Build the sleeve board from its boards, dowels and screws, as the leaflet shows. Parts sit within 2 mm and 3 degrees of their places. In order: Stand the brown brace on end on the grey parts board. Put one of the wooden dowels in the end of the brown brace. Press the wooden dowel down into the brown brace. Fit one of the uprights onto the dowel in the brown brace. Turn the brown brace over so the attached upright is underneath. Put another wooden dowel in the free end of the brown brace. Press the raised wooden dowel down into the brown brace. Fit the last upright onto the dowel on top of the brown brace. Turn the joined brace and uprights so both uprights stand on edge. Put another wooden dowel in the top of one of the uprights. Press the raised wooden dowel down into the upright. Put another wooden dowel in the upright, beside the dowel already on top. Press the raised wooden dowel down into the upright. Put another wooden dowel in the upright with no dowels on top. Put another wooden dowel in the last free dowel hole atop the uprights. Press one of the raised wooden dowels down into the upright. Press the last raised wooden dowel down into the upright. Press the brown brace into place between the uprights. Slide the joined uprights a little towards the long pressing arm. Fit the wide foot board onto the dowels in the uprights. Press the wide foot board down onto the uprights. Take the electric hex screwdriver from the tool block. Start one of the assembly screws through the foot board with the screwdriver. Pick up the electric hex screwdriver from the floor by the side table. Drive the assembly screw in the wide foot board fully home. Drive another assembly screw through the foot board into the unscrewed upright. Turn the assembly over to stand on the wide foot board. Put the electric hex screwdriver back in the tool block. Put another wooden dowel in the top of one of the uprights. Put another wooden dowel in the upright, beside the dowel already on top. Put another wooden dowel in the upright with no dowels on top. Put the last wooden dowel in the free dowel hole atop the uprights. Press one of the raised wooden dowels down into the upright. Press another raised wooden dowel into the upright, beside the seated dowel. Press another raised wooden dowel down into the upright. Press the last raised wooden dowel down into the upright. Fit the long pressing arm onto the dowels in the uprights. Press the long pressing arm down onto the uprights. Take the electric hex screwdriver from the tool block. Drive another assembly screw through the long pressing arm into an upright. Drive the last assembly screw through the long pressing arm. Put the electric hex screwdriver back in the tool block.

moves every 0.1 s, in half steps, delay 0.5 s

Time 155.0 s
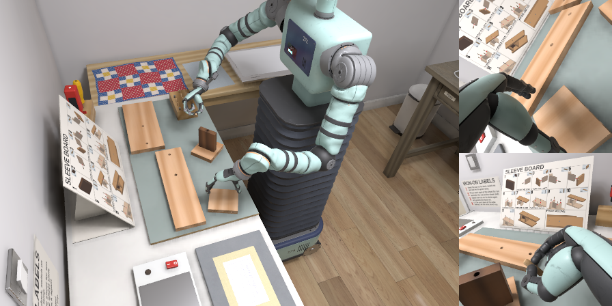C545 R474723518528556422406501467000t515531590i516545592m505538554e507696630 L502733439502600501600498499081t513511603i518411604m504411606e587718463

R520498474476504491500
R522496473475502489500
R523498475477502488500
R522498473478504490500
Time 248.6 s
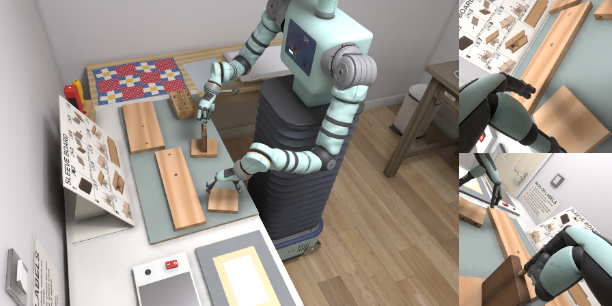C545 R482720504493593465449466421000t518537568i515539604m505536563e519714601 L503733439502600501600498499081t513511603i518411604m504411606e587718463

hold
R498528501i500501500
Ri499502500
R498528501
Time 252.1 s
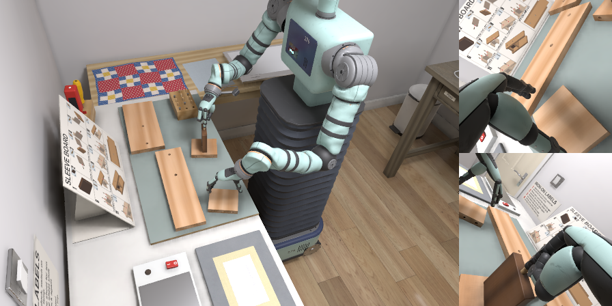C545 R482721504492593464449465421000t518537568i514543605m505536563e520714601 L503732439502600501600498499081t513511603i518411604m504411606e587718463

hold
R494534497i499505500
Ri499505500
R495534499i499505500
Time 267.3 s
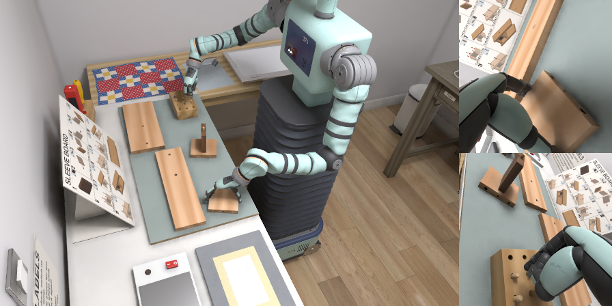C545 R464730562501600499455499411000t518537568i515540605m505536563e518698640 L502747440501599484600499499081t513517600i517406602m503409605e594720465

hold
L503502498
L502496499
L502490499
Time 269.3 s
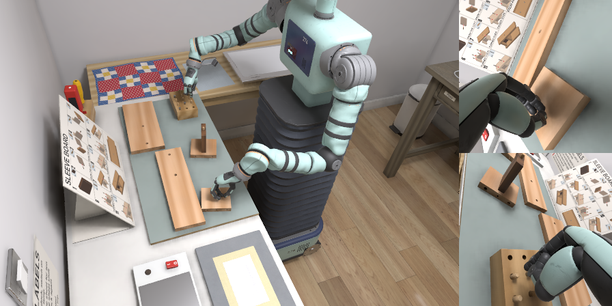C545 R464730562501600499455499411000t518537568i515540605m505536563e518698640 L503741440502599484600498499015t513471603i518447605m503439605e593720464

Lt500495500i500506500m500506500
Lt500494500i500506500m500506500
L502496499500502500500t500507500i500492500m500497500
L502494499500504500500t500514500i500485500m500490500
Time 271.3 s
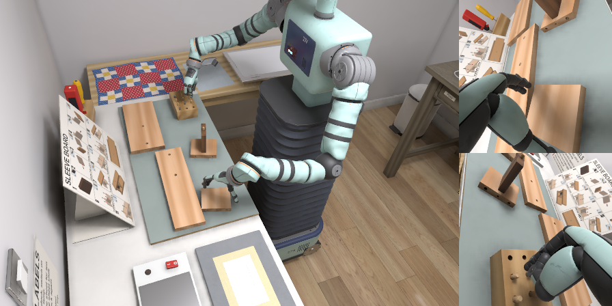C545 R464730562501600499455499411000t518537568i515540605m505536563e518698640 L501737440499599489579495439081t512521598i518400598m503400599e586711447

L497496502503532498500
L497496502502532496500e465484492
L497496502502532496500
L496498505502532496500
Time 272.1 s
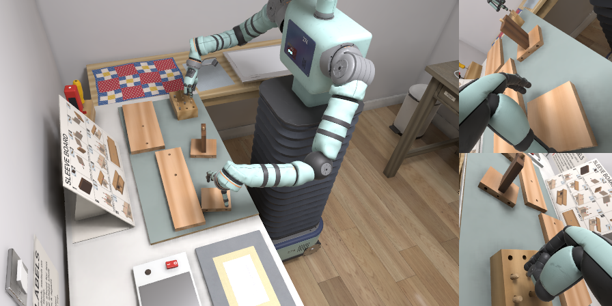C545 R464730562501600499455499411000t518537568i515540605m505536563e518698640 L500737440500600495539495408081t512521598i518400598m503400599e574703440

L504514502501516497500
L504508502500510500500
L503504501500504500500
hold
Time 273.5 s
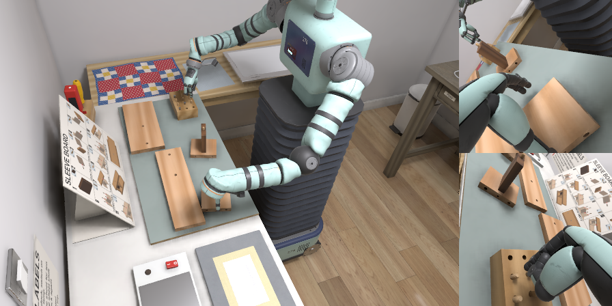C545 R464730562501600499455499411000t518537568i515540605m505536563e518698640 L499743440502600498511498401081t512521598i518400598m503400599e564698441

L503506501
L502504499
hold
L501498502
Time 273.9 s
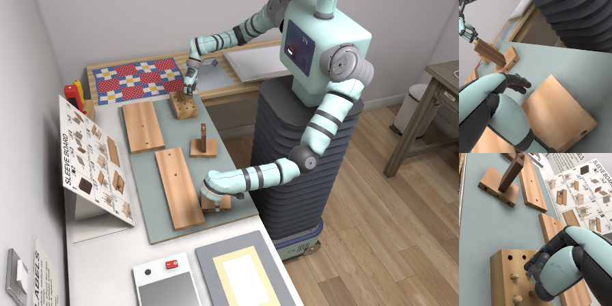C545 R464730562501600499455499411000t518537568i515540605m505536563e518698640 L499745440502600498511498401081t512521598i518400598m503400599e563698441

hold
hold
Lt500499500i500501501m500502501
Lt500495502i500505503m500506503
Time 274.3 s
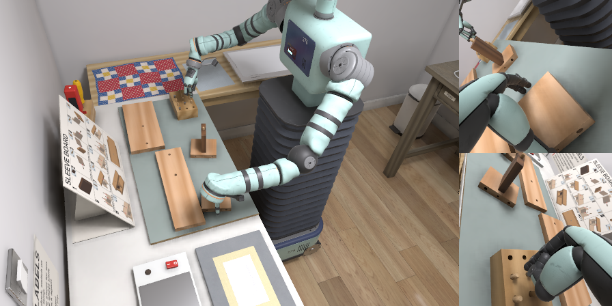C545 R464730562501600499455499411000t518537568i515540605m505536563e518698640 L499747440502600498511498401081t512521598i518400598m503400599e563698442

hold
Lt500496502i500506503m500505503
Li500505503m500504503
Lt500499501m500504503
Lt500499501i500504502m500505502
Lt500498501i500505502m500506501
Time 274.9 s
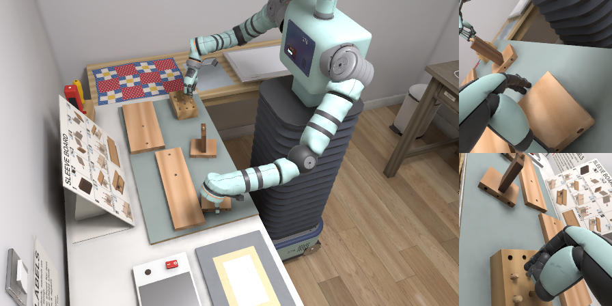C545 R464730562501600499455499411000t518537568i515540605m505536563e518698640 L499747440502600498511497401081t512519598i518403600m503403601e563699442

Lt500497502i500501500m500506500
Lt500495503i500499500
Lm500501500
Lt500497501i500501500m500502501
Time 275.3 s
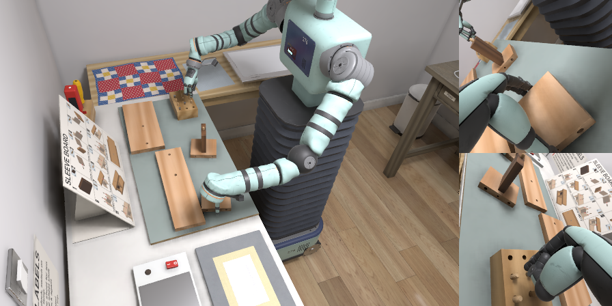C545 R464730562501600499455499411000t518537568i515540605m505536563e518698640 L499747440502600498511497401081t512516600i518408603m503408605e563699442

Lt501493502i500505501m500504501
Lt501489503i500507502m500506501
Lt500488503i500506502m500507501
hold
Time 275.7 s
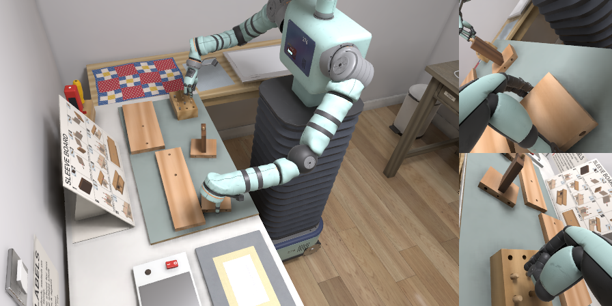C545 R464730562501600499455499411000t518537568i515540605m505536563e518698640 L499747440502600498511497401081t512514602i518409603m503413605e563699442

Lt500488503
Lm500507500
hold
hold
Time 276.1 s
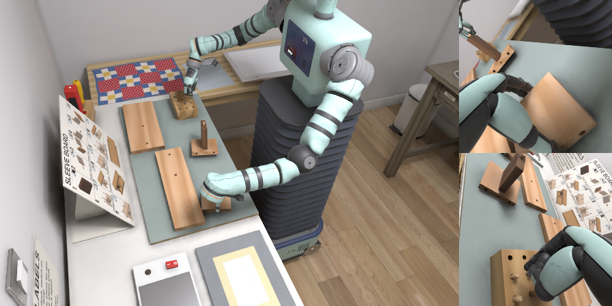C545 R464730562501600499455499411000t518537568i515540605m505536563e518698640 L499747440502600498511497401081t513512602i518412604m503413605e563698442

hold
hold
Lt500486503i499507502m500508501
Lt501482503i499510502m500509500
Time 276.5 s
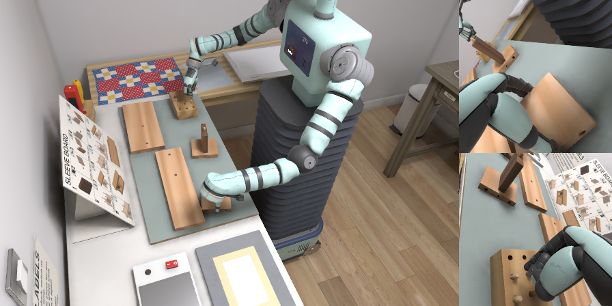C545 R464730562501600499455499411000t518537568i515540605m505536563e518698640 L499747440502600498511497401081t512512602i518412604m503413605e563698442

L503496501t501481503
L504492502
L503486505t500483503i500511503m501511501
L503480505
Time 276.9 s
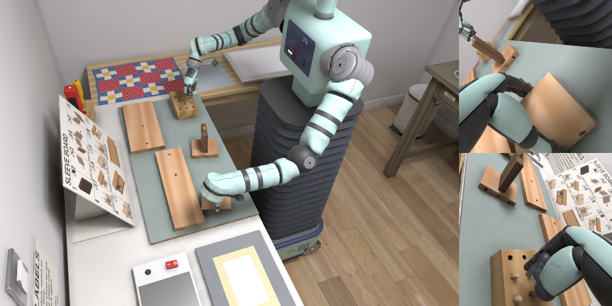C545 R464730562501600499455499411000t518537568i515540605m505536563e518698640 L499747440502600497511497401081t512512602i518412604m503413605e563698442

L503478505t498485502m501512501
L505478504t498483503i500515503m500517500
L505480504t501482502i500511501m500510499
L503482505t501485501i500510500m500508499
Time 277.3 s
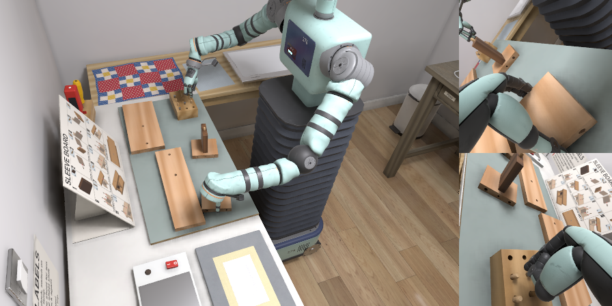C545 R464730562501600499455499411000t518537568i515540605m505536563e518698640 L499746440502600497511497401081t514510603i517411604m503412605e564699441

L502486503t501488499i500507499m500504499
L502500499500500500500m500503500
Lt501489496i500513497m500510499
Lt501482494i500518496m500519498
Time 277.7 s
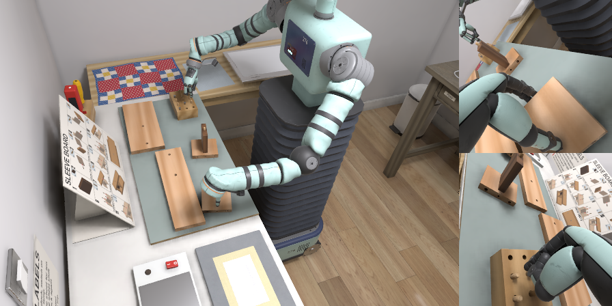C545 R464730562501600499455499411000t518537568i515540605m505536563e518698640 L500741442502600497511497401054t512493606i517426607m503428605e565698440

Lt501485495
Lt501490497m500512499
Lt499508503i500497502m500497502
Lt498508504i500497502m500500502
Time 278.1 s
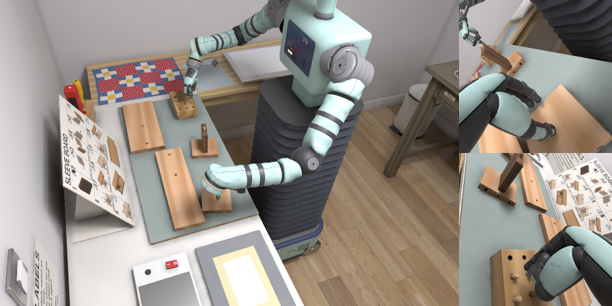C545 R464730562501600499455499411000t518537568i515540605m505536563e518698640 L500741442502600497511497401036t513481605i517433606m504432605e565698440

Lt499506503i500498502m500502501
Lt499500502i500502501m500504501
Lt500496500i500503500m500504500
Lt500495500i500504500m500504500
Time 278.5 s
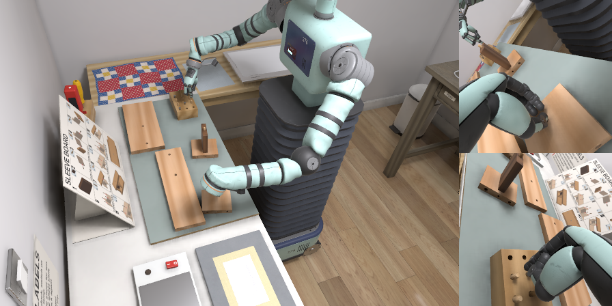C545 R464730562501600499455499411000t518537568i515540605m505536563e518698640 L500741442502600497511497401003t514466600i517450603m504450603e565698440

Lt500494500i500505500m500505500
Lm500505500
Lt500496500i500505500m500505500
Li501503500
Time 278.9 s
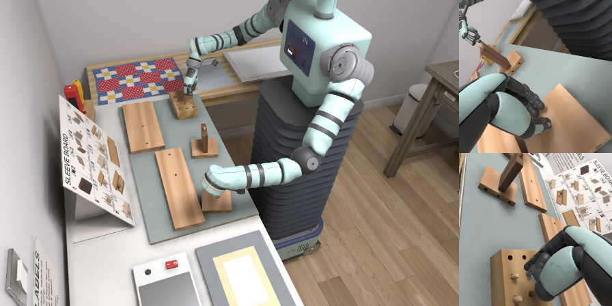C545 R464730562501600499455499411000t518537568i515540605m505536563e518698640 L500741442502600497511497401010t513472605i517448605m503451605e565698440

Lt499506501i500492502m500506496
Lt499522503i499475503m501511482
Lt500532502i497466501m502509467
Lt501535498i497468497m501502465
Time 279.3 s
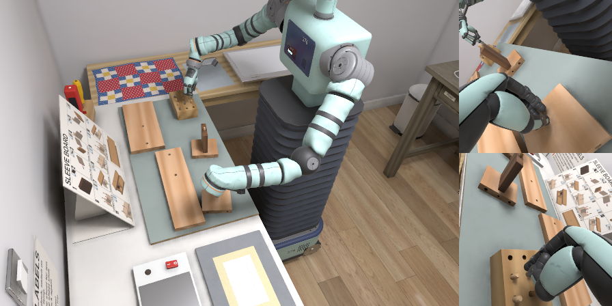C545 R464730562501600499455499411000t518537568i515540605m505536563e518698640 L500741442502600497511497401000t513466605i517453605m503456605e565698440

Lt501527496i496479496
Lt500517496i497488496
Lm500499497
Lt500504499m500498497
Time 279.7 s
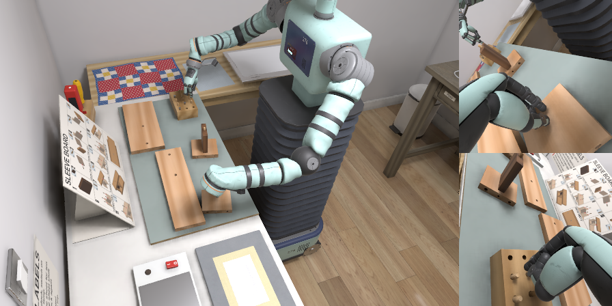C545 R464730562501600499455499411000t518537568i515540605m505536563e518698640 L500741442502600497511497401012t512477607i517439609m504466594e565698440

hold
Rt500500507i499507502
Rt498493525i497523504
Rt496472536i498539502
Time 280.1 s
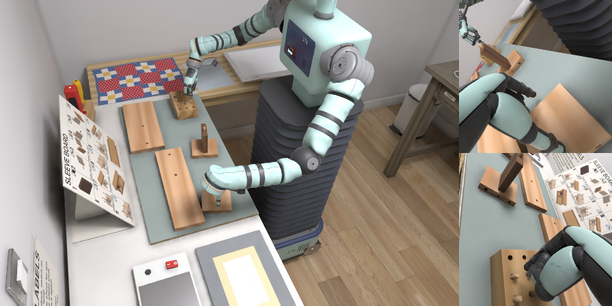C545 R464730562501600499455499411000t518537568i515540605m505536563e518698640 L500741442502600497511497401057t513509604i513415605m505465565e565698440

Rt496457529i499541498
Rt497460514i500530496
Rt498473501
hold
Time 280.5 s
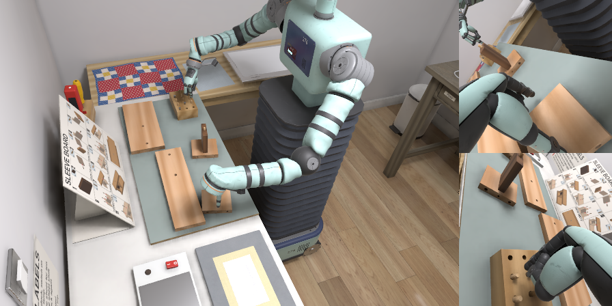C545 R464730562501600499455499411000t517537575i514547607m505536563e518698640 L500741442502600497511497401059t513511603i513415605m505463562e565698440

hold
hold
R502494496500502500500t500503501i500493502 L502496499500498500500t500497501i500502500
R507488491497506499500t500508501i500488501 L502494496500494500500t500492501i500508500
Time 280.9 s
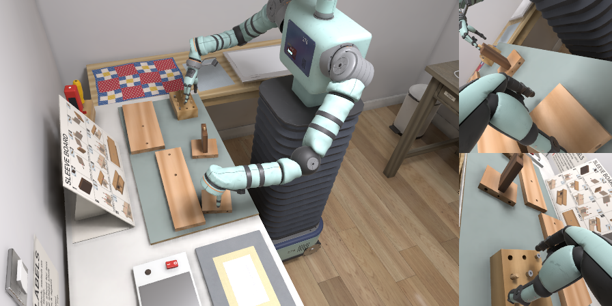C545 R464730562501600499455499411057t513492604i513588604m505536563e518698640 L500741442502600497511497401059t513511603i513415605m505463562e565698440

R510478482496512498500t500511501i500485501 L504494495502490499500t500489501i500511500
R512470472495516496500t500513500i500489500 L503492494503484498500t500488500
R513462462493522495500t500511500i500489500 L503490489505478497500t500488500i500508499
R514456457493526495500t500511500i500488500 L504490486505474497500t500488500i500511500
R516454449493528495500t500513500i500489500 L504490486504474495500t500487500i500512500
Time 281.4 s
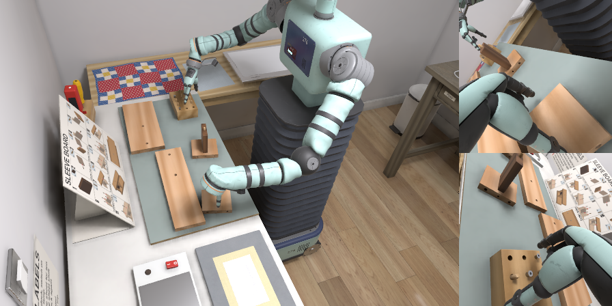C545 R465729562501600498454499411057t512491604i513585605m505536563e518699639 L499740441502600497512497401057t513510604i513417606m505463562e566698440

R518458440491530493500t500511500i500495500e477516449 L504490486506474494500t500489500i500505500
R522468434490528494500t500503500i500495499m500500499 L504488486507472496500t500496500i500502500
R523476429491526496500t502518496i503478494m500500498 L504488486505472497500t500490498i501513497m500500499
R525484428493526495500t500501500i500499500m500501500 L504490486504472495500t500501500i500503500m500501500
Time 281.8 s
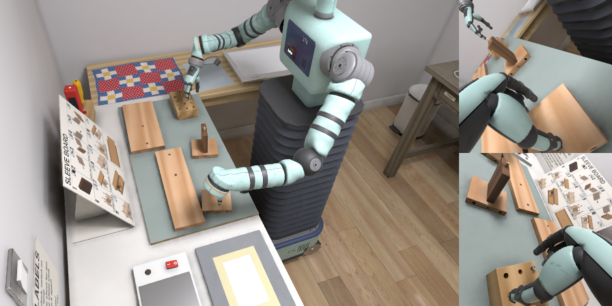C545 R467723555504600494442497419035t512505605i513569606m505536563e515699635 L500739440504600501526500403037t513495604i513429605m505463562e568698438

R526490427493526495500t501512498i501491498m500501500 L503492489507472496500t500496499i500505499
R526490427493526495500t499495501i498511502m500500501 L501494490507472496500t501479494i502518494m500500499
R526490427493524495500i499507501 L503498489504472495500t500500501i500497501m500499500
R528488426491524496500 L501500490504472495500
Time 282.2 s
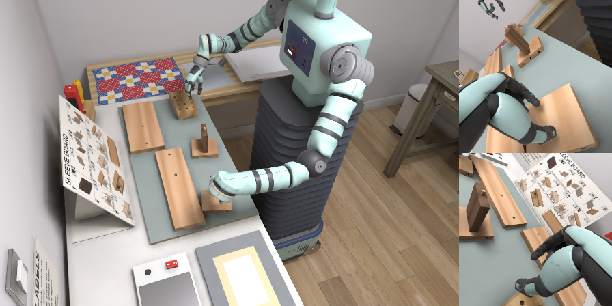C545 R472715541506599486425495434020t513516605i513560605m505536562e510703622 L500737437507600506546502411022t513484605i513437605m505463562e571699437

R530488424491524496500 L501500490505472497500t499511503m500500501
R529490427493524495500 L501500490505472497500e511512507
R526490429493526495500e500492428 L501500490505472497500t500502500i499499500
R523490429491526496500e481476439 L501500490506472494500
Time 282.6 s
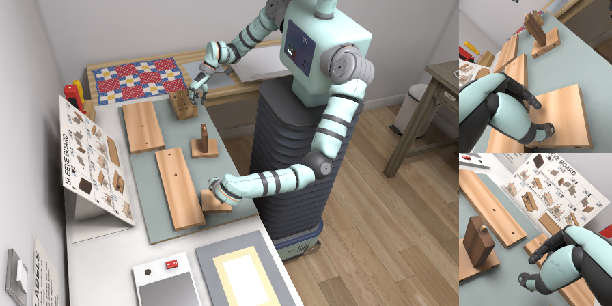C545 R477713524507598479413496450010t513523604i513555604m505537562e509708604 L500736434509599512564504423003t513473602i514451602m505464561e575700436

R523492429491524496500e479470440 L501498490506472494500
R523500429493520495500e479468440 L500500493505472497500
R525508428493518495500e483464443 L502500492505472497500
R522520434494514497500 L502500492504472495500
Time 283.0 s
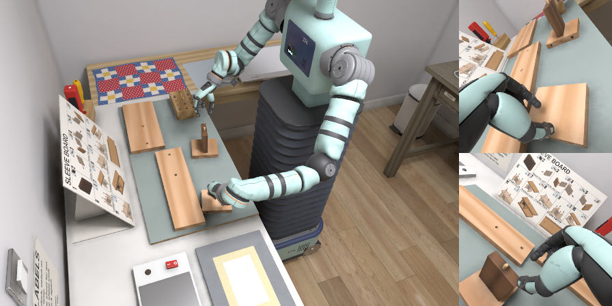C545 R485712505506596472404497471017t512519604i513560605m505536562e511709586 L499737431508598519581505441017t513481605i513440606m505463562e578702437

R517532439496510498500e506482455 L502498492504472495500
R515544443497506499500 L502500492505472497500
R514548445497504499500e499478463 L500498493505472497500
R512554453497502499500e486466469 L502498492506472494500
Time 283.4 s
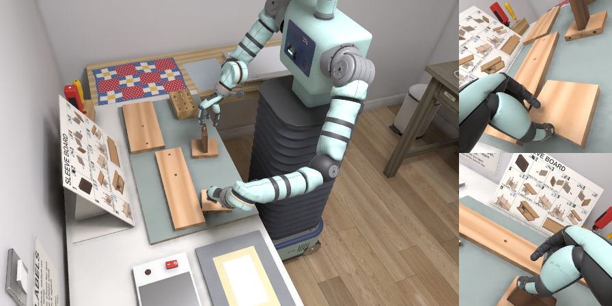C545 R490712487504594466401499487017t512519604i513560605m505536562e508702572 L499737429507596526592504461018t513482605i513440606m505463562e581704438

R511562463497502499500e484464472 L502498492506472494500
R507570477e486470480 L502500492505474497500
R505572493e487476486 L502502492505474497500
R501560502e489482490 L501506495502478496500
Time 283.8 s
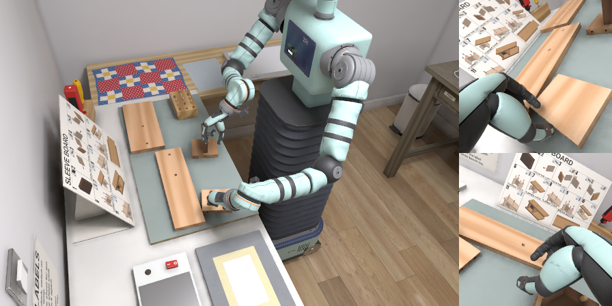C545 R493721475503593464400500493017t512519604i513560605m505536562e509697562 L498738426505595530598502479018t513482605i513440606m505463562e585705439

R499548505499500498500e493486492 L501512497501484497500
R500534504e498488492 L502516499502492499500
R499518503 L501514502
L501506502
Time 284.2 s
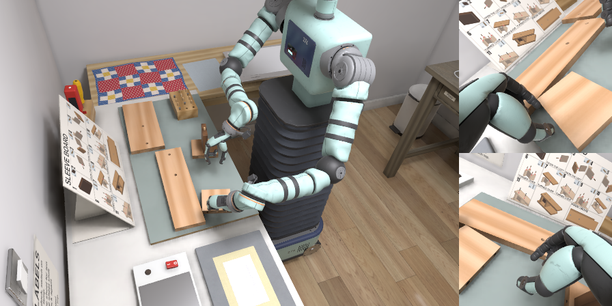C545 R495736467502593464400500495017t512519604i513560605m505536562e506691557 L498739424501594535600499500018t513482605i513440606m505463562e587707440

hold
hold
R502498503
hold
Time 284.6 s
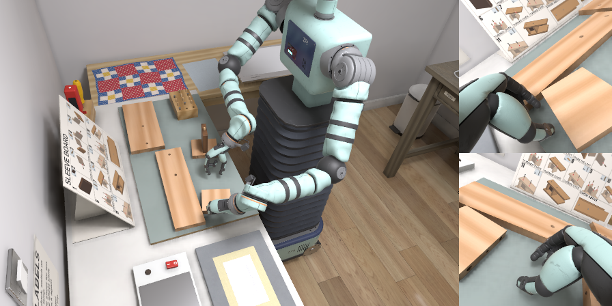C545 R495746467502593463400500495017t512519604i513560605m505536562e506688555 L498742423499593537599497510018t513482605i513440606m505463562e587708441

hold
R502496503 L500496504
R501496506
hold
L502496503
